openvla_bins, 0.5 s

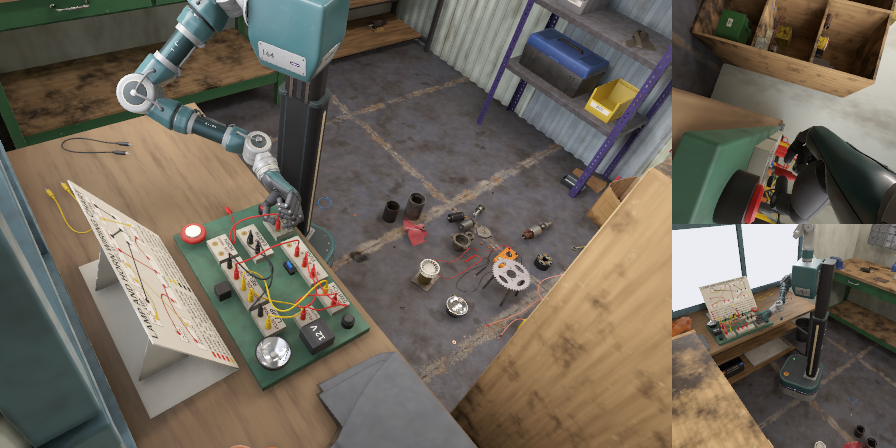R -143 8 1250, -20 93 -31, 98 18 -7, 9, tips 17 30 106, 18 64 108, 7 43 74, -10 40 66, -21 39 59. Base. Camera 1791, 14 -66 -74

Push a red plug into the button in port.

128 130 124 150 125 130 25 128 128 128 128 128 128 128 128 128 128 128 128 128 128 128 128 128 128
